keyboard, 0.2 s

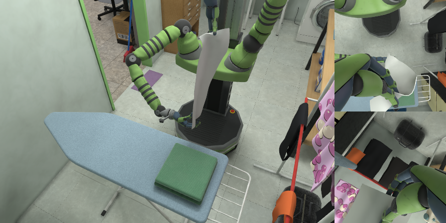R 111 1074 939, 69 -64 -34, 58 77 -28, 50, tips 15 9 146, 23 73 144, 6 73 144. L 181 544 965, -1 50 -87, -1 -87 -50, 0, tips 15 -33 146, 24 -46 144, 7 -46 145. Camera 1969, -3 73 68, 100 5 0

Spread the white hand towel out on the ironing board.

-
